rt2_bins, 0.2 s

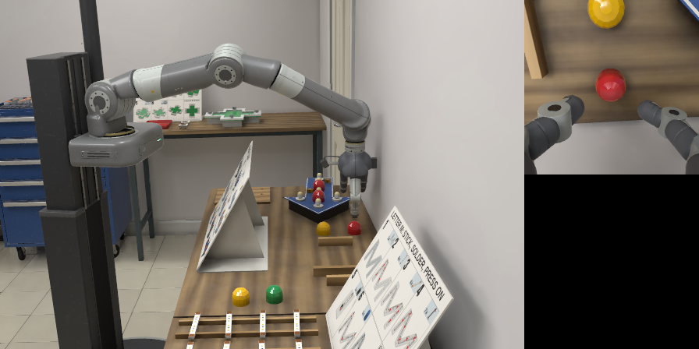R 787 76 89, 0 3 -100, -9 100 3, 53, tips 0 -39 176, 30 122 159, 0 37 178, -30 125 157. Base. Camera 873 -1678 700, -20 94 -28, 98 20 -3

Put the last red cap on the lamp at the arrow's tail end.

0 128 129 120 128 128 128 166 128 128 128 128 128 128 128 128 128 128 128 128 128 128 128
